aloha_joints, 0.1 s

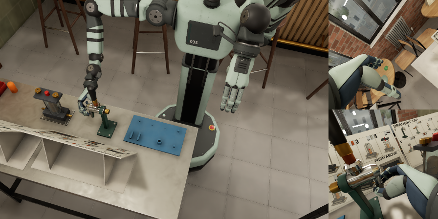R joints 8 88 115 102 -37 3 -28, 461 -411 108, 61 67 -42, 74 -67 1, 22, tips 14 22 104, 20 56 105, 5 56 105, -8 36 47. L joints 156 5 44 64 63 -44 -33, 550 113 552, 0 0 -100, -100 0 0, 81, tips 13 10 103, 18 -89 104, 3 -89 105, -11 -90 102. Torso joints 833. Base. Camera 1042 43 1126, -56 -12 -82, -27 96 4
[2.721, 0.092, 0.775, 1.117, 1.106, -0.766, -0.568, 1.00, 0.013, 0.010, 0.103, 0.018, -0.089, 0.104, 0.003, -0.089, 0.105, -0.011, -0.090, 0.102, 0.146, 1.530, 2.002, 1.784, -0.651, 0.056, -0.493, 0.27, 0.014, 0.022, 0.104, 0.020, 0.056, 0.105, 0.005, 0.056, 0.105, -0.008, 0.036, 0.047, 0.833, 0.000, 0.000, 0.000]

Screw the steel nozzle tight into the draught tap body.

[2.720, 0.088, 0.774, 1.114, 1.105, -0.767, -0.567, 1.00, 0.013, 0.010, 0.103, 0.018, -0.089, 0.104, 0.003, -0.089, 0.105, -0.011, -0.090, 0.102, 0.145, 1.430, 1.961, 1.974, -0.874, 0.575, -0.651, 0.29, 0.013, 0.022, 0.105, 0.021, 0.058, 0.105, 0.005, 0.058, 0.105, -0.008, 0.035, 0.051, 0.833, 0.000, 0.000, 0.000]
